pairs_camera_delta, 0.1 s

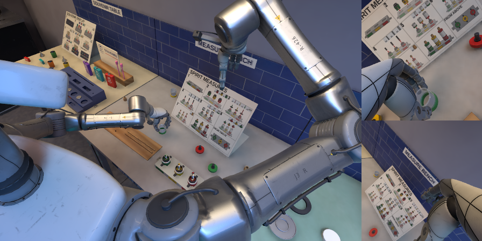R 142 -149 692, -1 70 72, 35 -67 65, 104, tips 9 -10 133, 25 112 135, 7 113 135, -11 113 131. L -98 36 1120, -1 70 72, -77 45 -45, 33, tips 14 -24 134, 26 -74 135, 7 -74 135, -11 -45 62. Base. Camera 892, 1 -70 -72

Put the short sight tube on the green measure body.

R: position x=+0 y=+0 z=+0 thumb thumb_x=+0 thumb_y=+0 thumb_z=+0 | L: position x=+0 y=+0 z=+0 grip=-15 thumb thumb_x=+1 thumb_y=-19 thumb_z=-4 index index_x=-1 index_y=+9 index_z=-2 middle middle_x=-1 middle_y=+10 middle_z=-3 ring ring_x=+0 ring_y=-1 ring_z=-2 | base forward=+0 left=+0 turn_left=+0.0
